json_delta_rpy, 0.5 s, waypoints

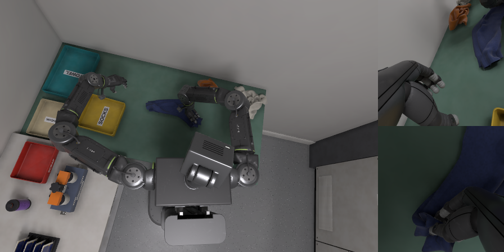R 405 -70 40, -68 -60 -43, 32 29 -90, 0, tips 15 32 105, 18 45 106, 7 45 105, -10 39 103, -23 40 92. L 553 347 132, 5 -7 -100, -54 84 -9, 45, tips 13 -10 104, 18 -68 105, 3 -68 105, -10 -68 102, -23 -70 92. Base. Camera 6 103 1213, 30 -11 -95, -2 -99 11

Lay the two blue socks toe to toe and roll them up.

{"right": {"position": {"x": 6.3, "y": 5.0, "z": 2.4}, "rotation": {"roll": -5.5, "pitch": 5.8, "yaw": -0.3}, "thumb": {"thumb_x": 5.0, "thumb_y": 42.9, "thumb_z": -29.8}, "index": {"index_x": -2.7, "index_y": -24.5, "index_z": -14.0}, "middle": {"middle_x": -2.9, "middle_y": -11.5, "middle_z": -6.7}, "ring": {"ring_x": 0.1, "ring_y": 0.2, "ring_z": -0.2}, "little": {"little_x": 0.1, "little_y": 0.5, "little_z": 0.0}}, "left": {"position": {"x": -0.2, "y": 0.0, "z": 0.0}, "rotation": {"roll": -0.1, "pitch": 0.1, "yaw": 0.0}, "thumb": {"thumb_x": 0.1, "thumb_y": -0.1, "thumb_z": -0.2}, "index": {"index_x": -0.4, "index_y": -0.8, "index_z": 0.0}, "middle": {"middle_x": 0.0, "middle_y": -0.3, "middle_z": 0.0}, "ring": {"ring_x": 0.0, "ring_y": 0.0, "ring_z": -0.2}, "little": {"little_x": 0.0, "little_y": -0.2, "little_z": 0.0}}}
